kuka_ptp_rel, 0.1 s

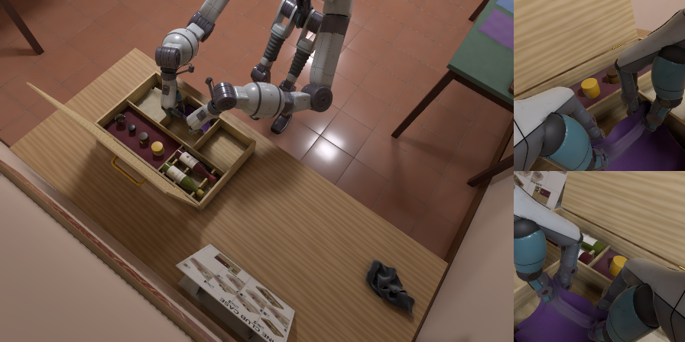R joints 57 16 -21 95 33 -86 20, 793 -84 904, -14 23 -96, 98 20 -9, 0, tips 21 44 155, 30 65 156, 6 64 155. L joints 66 22 -40 92 41 -78 33, 794 13 902, -15 -23 -96, -97 24 9, 0, tips 21 -47 154, 30 -67 156, 6 -65 155. Torso joints 483. Base. Camera 1333 599 2197, -37 -17 -91, -58 81 8

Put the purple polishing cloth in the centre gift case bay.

R: PTP_REL {A1 -0.14, A2 -0.04, A3 -0.03, A4 -0.20, A5 -0.23, A6 0.76, A7 -0.23}
R: GRIP(0.6)
L: PTP_REL {A1 0.02, A2 -0.07, A3 -0.02, A4 -0.26, A5 -0.01, A6 0.15, A7 -0.13}
